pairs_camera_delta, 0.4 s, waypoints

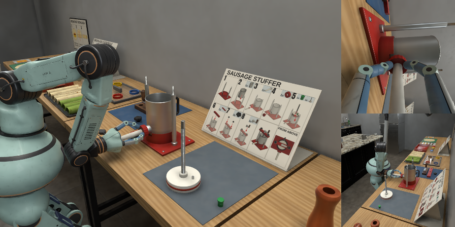R -131 77 1095, 79 -25 55, 32 -60 -73, 28, tips 0 -22 146, 19 11 146, -19 11 146. Base. Camera 566, -3 -92 -40

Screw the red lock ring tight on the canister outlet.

position x=+6 y=-1 z=+3 rotation rx=+12.9 ry=-4.0 rz=+8.4 grip=-26 thumb thumb_x=+0 thumb_y=+8 thumb_z=-3 index index_x=-11 index_y=-6 index_z=-5 middle middle_x=+10 middle_y=-6 middle_z=-5 | base forward=+0 left=+0 turn_left=+0.0
